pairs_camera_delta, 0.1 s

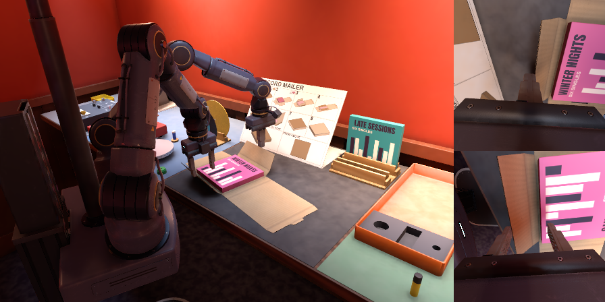R -82 62 1136, 10 88 46, 83 -33 45, 63. L 135 -29 1292, 7 89 44, -83 30 -47, 0. Base. Camera 623, -6 -90 -43

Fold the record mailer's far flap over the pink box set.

R: position x=+3 y=-1 z=+1 rotation rx=+0.3 ry=+0.3 rz=-0.4 grip=-1 | L: position x=-3 y=+2 z=-2 rotation rx=-0.2 ry=-0.1 rz=+0.4 | base forward=+0 left=+0 turn_left=+0.0
